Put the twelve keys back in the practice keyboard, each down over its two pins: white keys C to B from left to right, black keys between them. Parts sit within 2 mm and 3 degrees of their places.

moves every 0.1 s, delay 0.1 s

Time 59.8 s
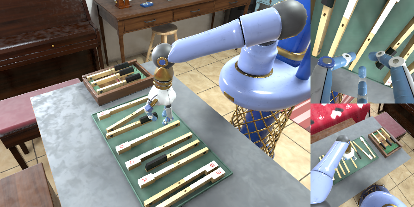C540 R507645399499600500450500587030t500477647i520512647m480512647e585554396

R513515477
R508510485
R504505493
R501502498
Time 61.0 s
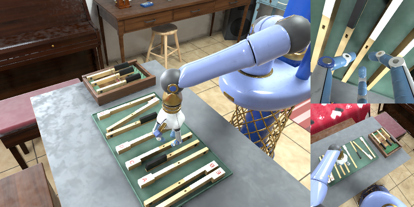C540 R512657389500600500450500587030t500477647i520512647m480512647e586560393

R500508500
hold
hold
Rt500504500i497498500m502498500
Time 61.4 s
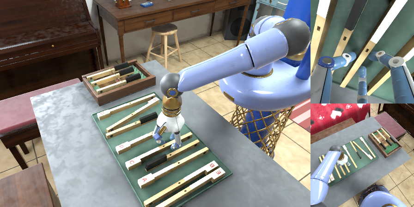C540 R512659389500600500450500587030t500477647i520512647m480512647e585561392

Rt500506500i496497500m504497500
Rt500506500i496497500
Rt500506500i495497500m504498500
Rt500501500i495497500m505497500
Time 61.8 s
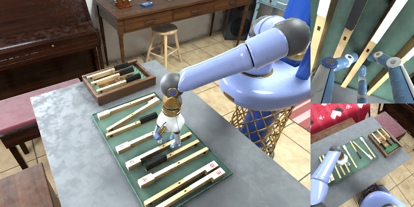C540 R512659389500600500450501587021t500482647i516509647m484510647e585561393

Ri499500500
Rt500500499m505497499
Rm505496499
Rm505496499
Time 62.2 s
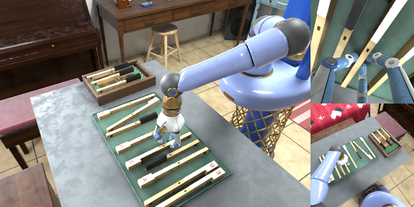C540 R512659389500600500450501587018t500481647i515509647m488508647e585561393

Rm505496499
Rt500502499i499499499m501498499
Rt500515493i483490491m515490490
Rt500527484i470482477m528482475
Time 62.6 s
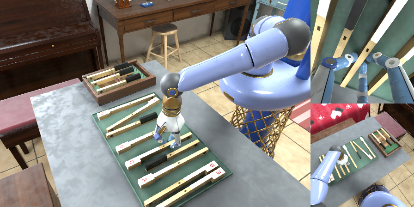C540 R512659389500600500450501587012t500482647i512508645m492507646e585561393

R500497500t500534477i465479467m535477464
R500494500
R500488500i471480470m531478467
R500482500500500501500
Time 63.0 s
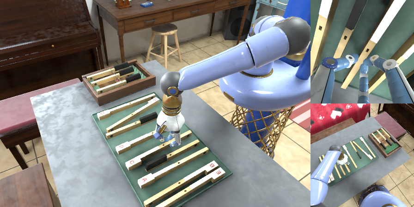C540 R512656389500600500450500587006t500484646i506507643m496507644e586560393

R500476500
R501471500
R500468500499500500500e507486505
R500468501
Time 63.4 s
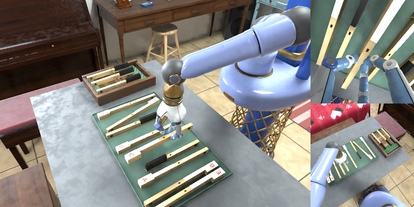C540 R512644389499600499450500587006t500484646i506507643m496507644e589553395

R501476500500500500500
R500484500
hold
R500498501
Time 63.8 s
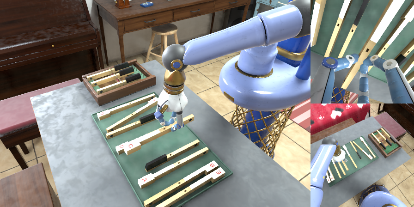C540 R512636389499600499450501587006t500484646i506507643m496507644e590550396

hold
hold
R497500504500495500500
R493499509500488500500
R487499517500478499500
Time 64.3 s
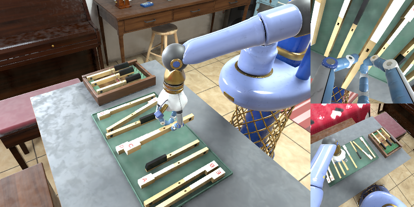C540 R511637390499600499446500584006t500484646i506507643m496507644e589549397

R481499524500469498500e476494511
R476499531500461498500e471494514
R474499535500456499500e469492517
R473500537500454500500e469492519
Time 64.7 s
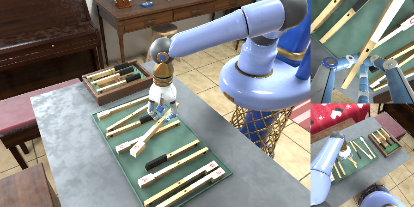C540 R503636402502600499411502546006t500484646i506507643m496507644e577546404

R473500536500454500500e470494521
R473499536501453500500e471495522
R473499537501453500500e472495523
R473499537500454500500e473496524
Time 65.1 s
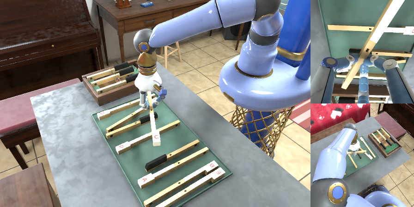C540 R491636418502600501403502477006t500484646i506507643m496507644e564543414

R473499536500454501500e474497525
R472499536500453501500e475499526
R472499536500453500500e475501527
R473499535500453500500e475502529
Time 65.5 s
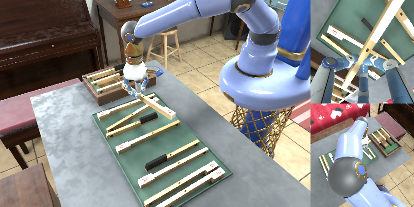C540 R479636435501600502441502419006t500484646i506507643m496507644e552543426

R473499535500453501500e477502529
R474500535500454501500e478504530
R475500535500456501500e479506530
R477501531500461501500
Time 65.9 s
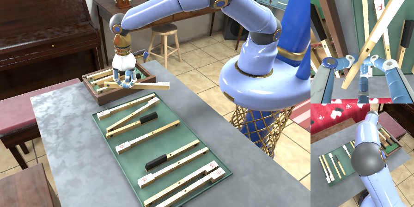C540 R468636451499600502508502400006t500484646i506507643m497507644e542545439

R480502526500468501500
R485504520500479501500
R489506515500489500500
R493505510500495500500
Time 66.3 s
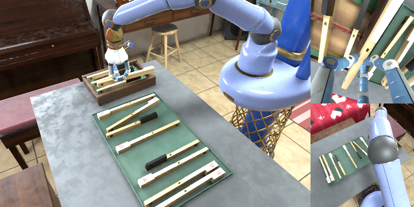C540 R460638461498600502547502412006t500484646i506507643m497507644e536550448

R496504505
R499502502500500501500
hold
R500499500
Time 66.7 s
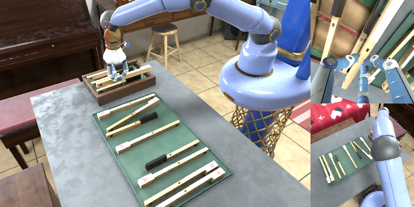C540 R458639463498600501550502413006t500484646i506507643m497507644e536551449

hold
hold
R501502500501500499500
R500504500
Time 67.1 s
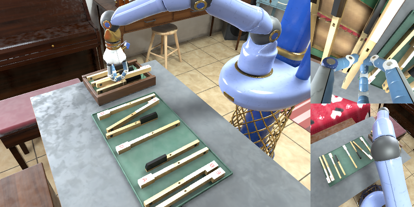C540 R458640464498600502550502413006t500484646i506507643m497507644e535551449

R500505499500500499500
R500505500
R500505500
R501505500
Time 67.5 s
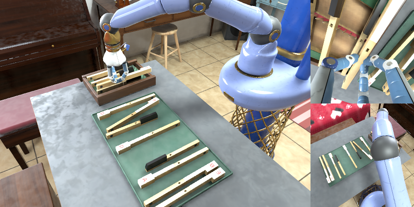C540 R458642463499600502550502413006t500484646i506507643m497507644e535553449

R501505500
R500505500
R500504501500500501500
R500503501499500502500
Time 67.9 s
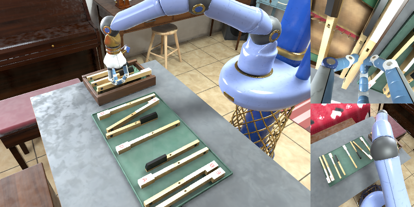C540 R458645464499600502550502413006t500484646i506507643m496507644e534553449

R501503501498500503500
R501504501498500503500
R501504501498501502500
R501503501499501502500
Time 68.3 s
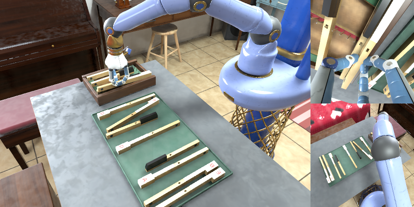C540 R459646464495600499549502413006t500484646i506507643m497507644e535551450

hold
Rt500531479
R500501500499500500500
hold
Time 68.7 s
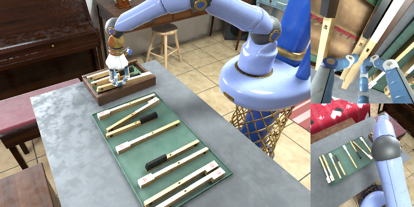C540 R459646464493600498549502413006t500484645i506507643m497507644e535550450

R500501500500500500500
Rt500525485i477484479m524482477
Rt500509496i491494494m509493494
Rt500499500i500500501m499500500
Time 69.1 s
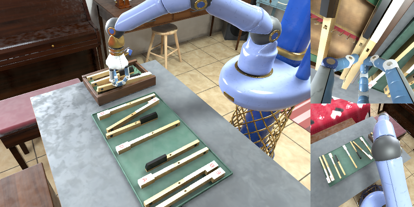C540 R459646464493600499549502413006t500484645i506507643m496507644e536550450

Rt500499500i501500500m499500500
Rt500498500i501500500m499500500
Rt500498500i501500499m499500499
Rt500494501i505502500m494502500
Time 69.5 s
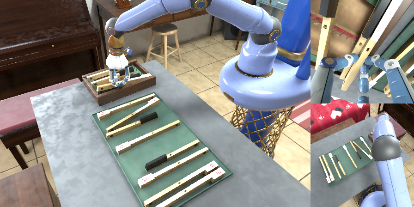C540 R459646464493600499549502413011t500482645i508509644m494509645e536550450

Rt500493501i509502501m488503501
Rt500491501i510502502m486503501
Rt500492501m491501501
R500500501t500492502i504501502m496500501
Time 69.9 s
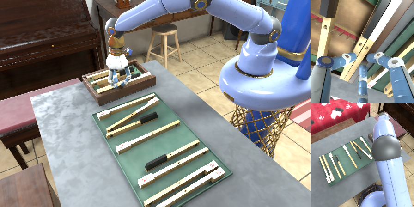C540 R459647464493600499549502413029t500475646i518511645m481512645e536550450

R500494500t500496501
R502487497t500503501
R510481487t500506500e511486490
R518479476e519480482
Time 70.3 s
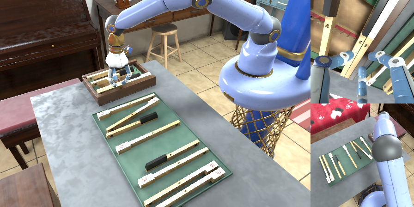C540 R460642462493600498549502413031t500474647i520512647m480512646e538547448

R527487464e523478478
R533496456e526480475
R535500453500500498500e526484474
R535501452
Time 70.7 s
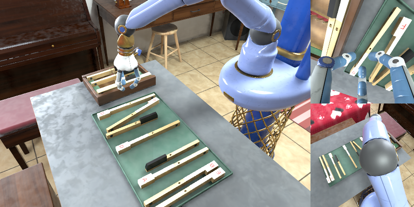C540 R473638443493600498549502413030t500477647i520512647m480511646e549538437

R535502452501499498500
R536502452501499498500
R536502452
R536503453500499498500e524496479
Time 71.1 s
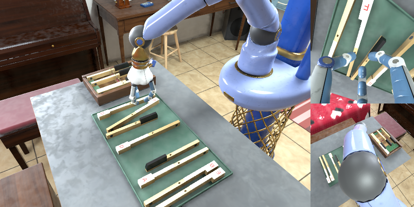C540 R489640422495600499550502413030t500477647i520512647m480511646e560533428

R535503453500499498500e524499479
R535503453500500498500e522500481
R535503454500500498500e521501482
R534506454500499498500e519504481
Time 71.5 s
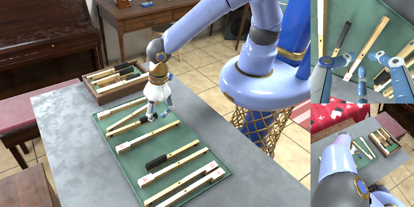C540 R504641401497600499550501413030t500477647i520512647m480511646e571533419

R532511456
R529515460500500499500
R523517468
R518517476500500499500
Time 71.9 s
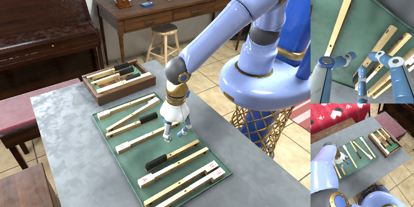C540 R516647383499600500551501414030t500477647i520512647m480511646e577537411

R512513484
R507508490
R503503496
hold
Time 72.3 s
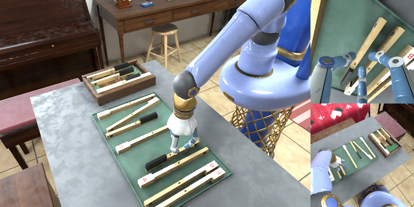C540 R520651378500600500551500414030t500477647i520512647m480511646e578539408

hold
hold
R500506499
R499512498500499499500
R499514498
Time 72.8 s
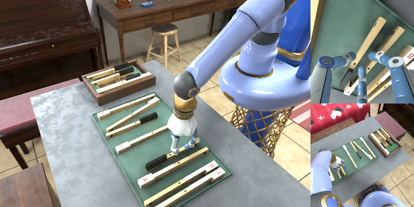C540 R520653378500600500551500414030t500477647i520512647m480511646e576541408

R500513500e498509494
R500511501
R500508500
hold
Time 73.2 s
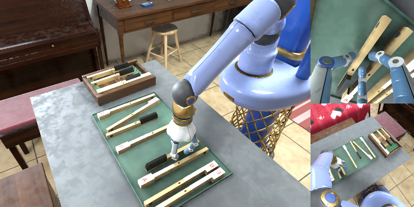C540 R520658378501600500551500414030t500477647i520512647m480511646e575544406

hold
Rt500503500i497498500m502499501
R500500500t500505500i495497500m504498501
Rt500505500m504497500
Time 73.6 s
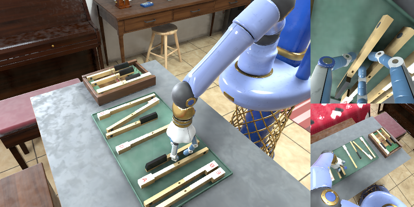C540 R520659377500600500551500414025t500480647i518510647m482511647e575544406

Rt500505500i495497500m505497500
Rt500506500i495497500m505497500
Rt500501500i495497500m505497500
Rt500500499i495496499m501499499
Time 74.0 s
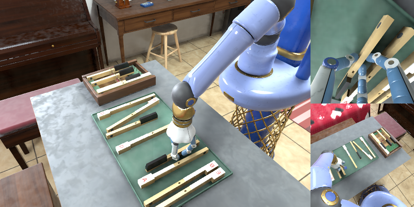C540 R520659377500600500551500414016t500483648i513509648m487509648e575544406

Ri494495499
Ri494495499
Rt500502499i498498499m501499500
Rt500515493i485490489m517490491
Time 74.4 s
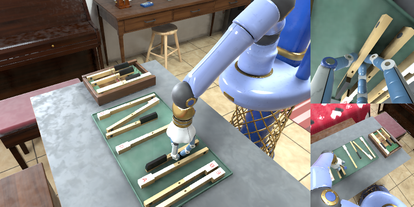C540 R520659377500600500551500414014t500481647i509506648m487508646e575544406

Rt500527484i472482474m530482477
Rt500535476i466477463m535479466
R500497500i469478467
R501493500t500532478i468478465
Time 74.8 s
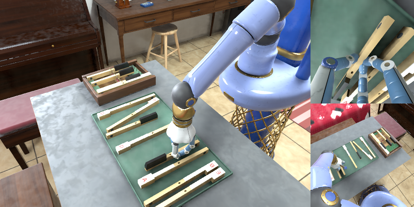C540 R520658377500600500551500414005t500484646i504506644m494506644e576544406

R501488501i468478466
R500482501
R500475500t500531479
R500470500
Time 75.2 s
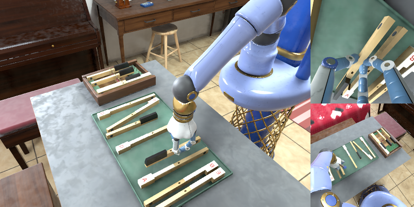C540 R520651378500600500551500414005t500484645i504506644m494506644e578539408

R499468500
R500469500
R500476500
R500484500e505497501
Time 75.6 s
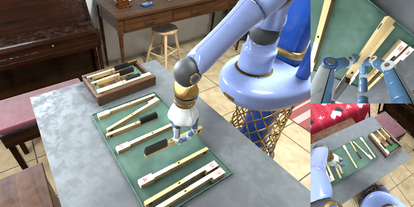C540 R520638378500600500551500414005t500484645i504506644m494506644e580533412

R499492500e504500499
Re501500499
hold
hold
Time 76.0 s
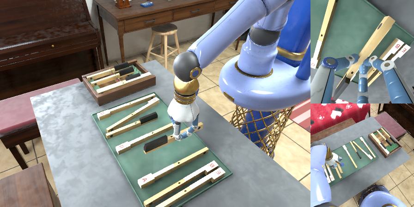C540 R520636378500600500551500414005t500484645i504506644m494506644e581533412

R497500505501505500500
R492500512501511499500
R484500522501521499500
R476500532501531499500
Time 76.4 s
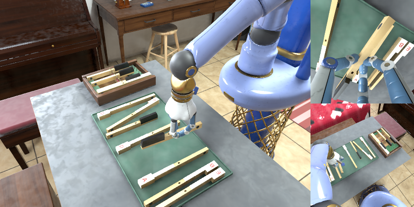C540 R516636383501600501535500406005t500484645i504506644m494506644e580534412

R470500540501538499500
R466500545501543499500e481508503
R465500547500545499500e479509504
R465499547500546500500e477510506
